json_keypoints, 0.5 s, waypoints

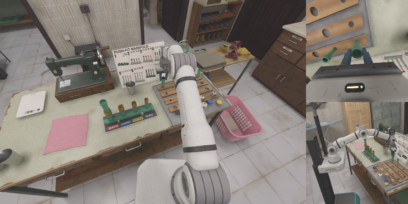R 778 81 111, 0 0 -100, -17 99 0, 33. Camera 1 151 805, 62 1 -78, 1 -100 0
{"arm": {"points": [778.7, 81.6, 230.8, 782.8, 55.4, 110.8, 774.0, 107.5, 110.8]}}

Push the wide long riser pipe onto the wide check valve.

{"arm": {"points": [728.5, 128.0, 299.9, 732.1, 106.5, 180.0, 725.0, 148.6, 179.8]}}
